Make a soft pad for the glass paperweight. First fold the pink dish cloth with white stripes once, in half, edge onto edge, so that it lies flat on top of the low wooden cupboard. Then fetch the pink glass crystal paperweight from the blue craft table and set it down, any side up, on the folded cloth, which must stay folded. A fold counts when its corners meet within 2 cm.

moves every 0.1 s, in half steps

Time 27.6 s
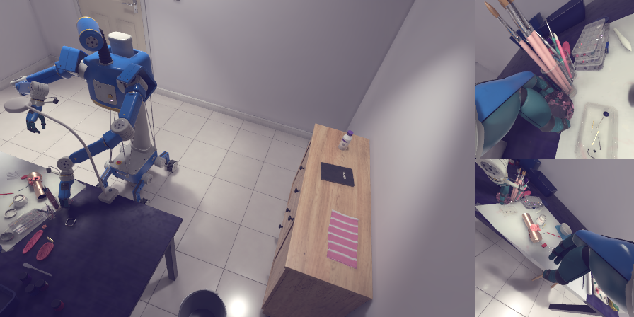C546 R253782544500600500467500405024t515527625i521566626m504567625e201763618 L309829457487599496473500596042t515489624i521433626m504431625e374758533

Lm500505500
Lm500505500
Lm500505500
Lm500505500
Lt500493500i500504499m500501500
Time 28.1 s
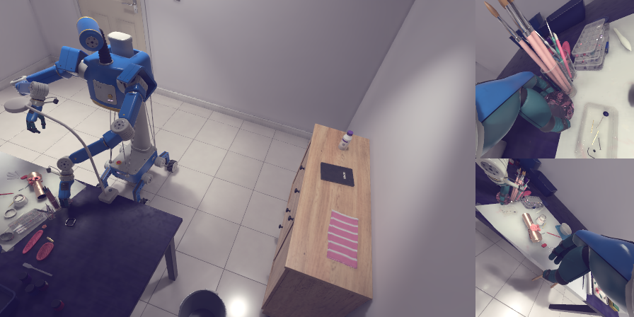C546 R253782544500600500467500405024t515527625i521566626m504567625e201763618 L309829457487599496473500596039t515489624i521432626m504437625e374758533

Lt501482498i500510497m500503498
Lt502473495i499515495m500506497
Lt502471494i499517495m500508497
L504494502t502471494i499518495m500509497
L509476504
L512456508i499518494
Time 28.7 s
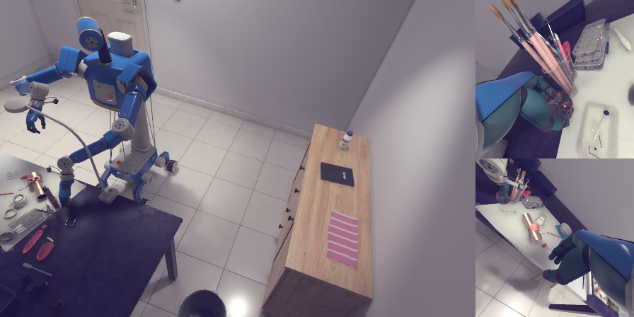C546 R253782544500600500467500405024t515527625i521566626m504567625e201763618 L310827458486599497473500596035t515485624i521434626m504438625e375757533

L516436512i499518494
L518430517
L521428525
L521428536
L525426551
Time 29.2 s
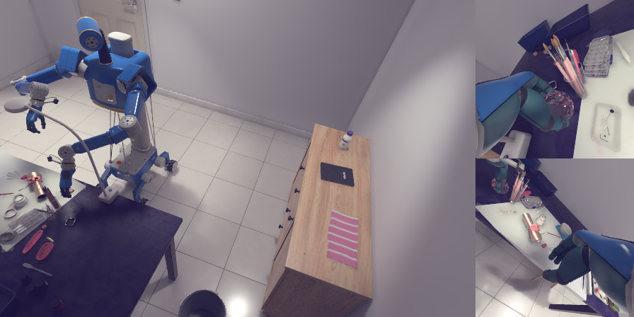C546 R253782544500600500467500405024t515527625i521566626m504567625e200763618 L314811464486599496473500596034t514485625i521434626m504438625e385750532

L527424565
L529428575501504498500e562456509
L527436581499510497500
L526444587500520496500
L524452590502530492500
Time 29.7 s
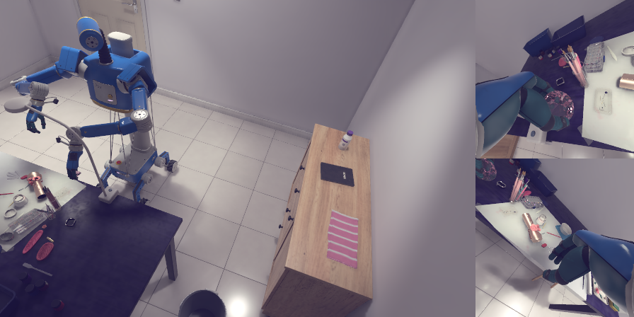C546 R253782544500600500467500405024t515527625i521566626m504567625e201763618 L321795482488599496482502598034t514485625i521434626m504438625e401740534

L525458595502536490500
Re501498498 L524462597502538492500e557466524
L525464599502538492500e554466527
L523464599500538491500e553462529
L524464597500538491500
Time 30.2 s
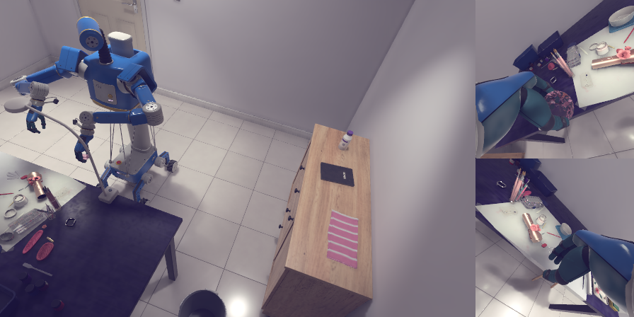C546 R253782544500600500467500405024t515527625i521566626m504567625e200763618 L327787505495600498513502599034t514485625i521434626m504438625e415732541

L523464594502538490500
L519468579502530492500
L513476559501524494500
L506486534
hold
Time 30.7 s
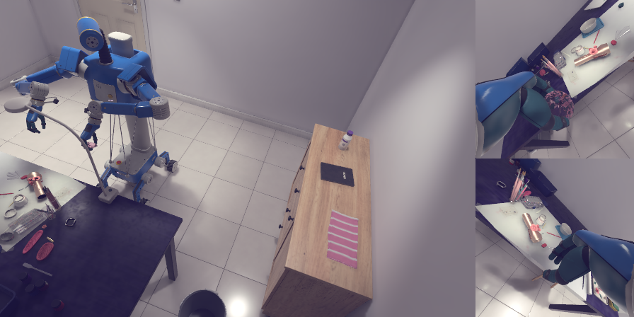C546 R253781544500600500467500405024t515527625i521566626m504567625e200763618 L330782520500600499533501594034t514485625i521434626m504438625e423726546

hold
hold
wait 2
L498496504
hold
hold
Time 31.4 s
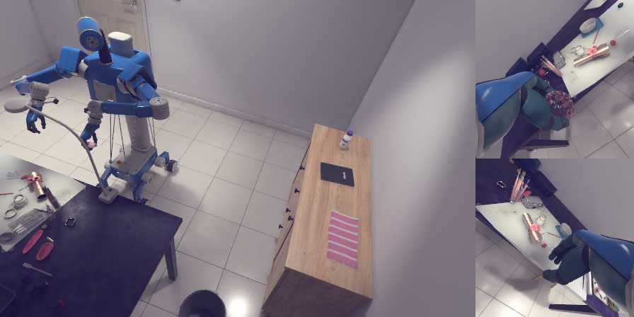C546 R253782544500600500467500405024t515527625i521566626m504567625e200763618 L330782520500600500533500595034t514485625i521434626m504438625e422726546

hold
hold
B498505503
B496513509
B492523516
B489532523
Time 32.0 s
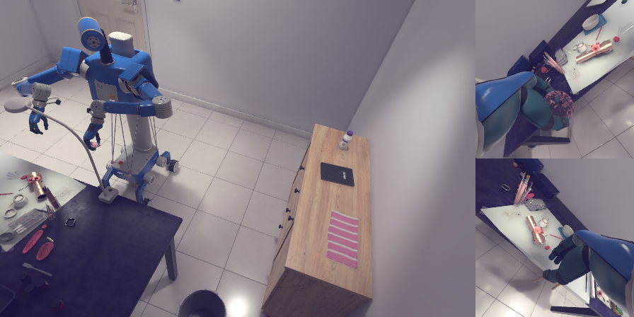C546 R259782543501600500470500405024t515527625i521566626m504567625e207763615 L337781521501600500530500595034t514485625i521434626m504438625e431726549

B486540529
L513498501 B483548534
B480554538
B478558542
B477562545
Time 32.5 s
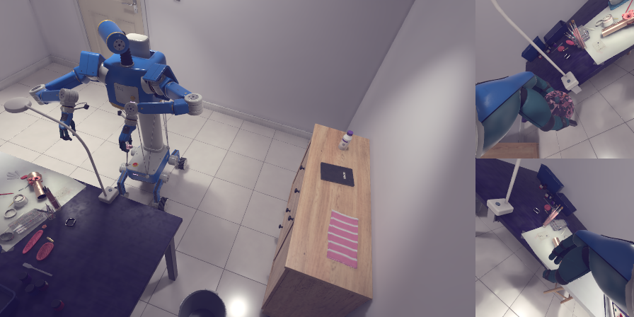C546 R303782535500600500483500402024t515527625i521566626m504567625e241763599 L383782524500600500517500598034t514485625i521434626m504438625e471726564

B476564546
B476565547
B476564547
B476562546
B478559543
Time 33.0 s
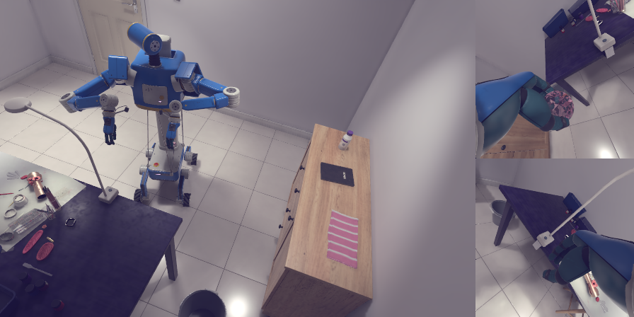C546 R361782535500600500500500400024t515527625i521566626m504567625e287763588 L441782537500600500500500600034t514485625i521434626m504438625e520726592

B480553538
B483548534
B485541530
B489533524
B492524517
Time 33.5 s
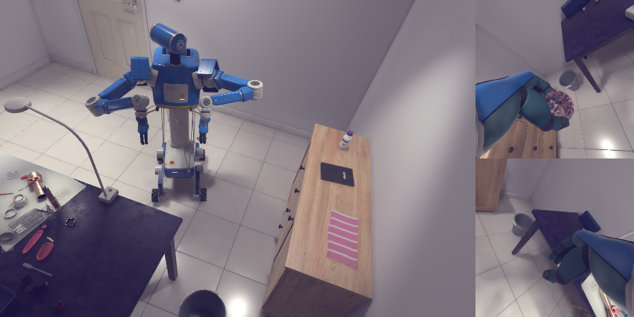C546 R401781541499600500512500401024t515527625i521566626m504567625e320763584 L481782553499600500488500599034t514485625i521434626m504438625e551726616

B495514511
B498506505
Lt504471493 B503502502
B510502503
B517503507
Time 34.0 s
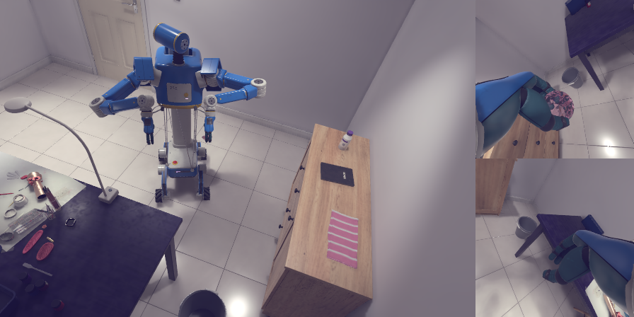C546 R406781541500600500515500401024t515527625i521566626m504567625e326763582 L486781555500600499486501599034t515485624i521434626m504438625e557726619

B524505510
B531508512
B537509515
B542510518
B547511520
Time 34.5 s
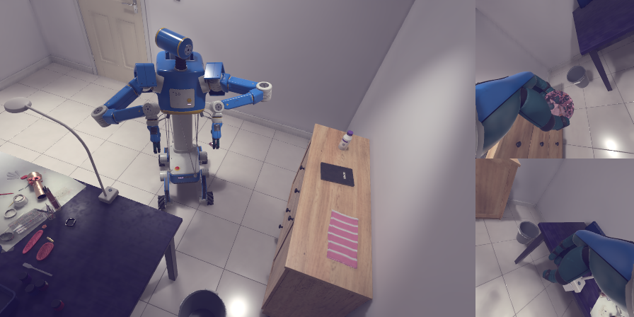C546 R420781523500600500520500402024t515527625i521566626m504567625e338763560 L499782541500600500480500598034t515485624i521434626m503438625e566726610

B553512522
B557513524
B561515525
Lt502472493i499519493m501507497 B563516526
B567517528
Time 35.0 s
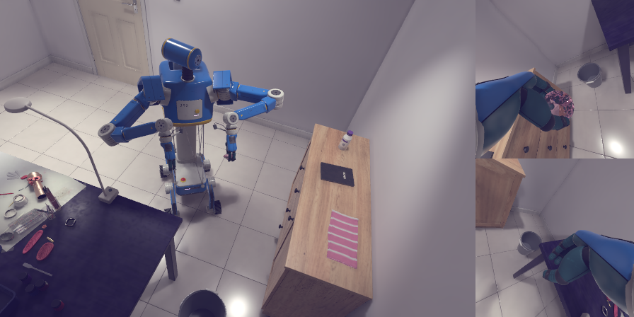C546 R446782493500600500528500404024t515527625i521566626m504567625e361763523 L523782518500600500472500596034t515485624i522434626m504438625e583726593

B569517529
B570517530
B570518530
B571518530
B571518530
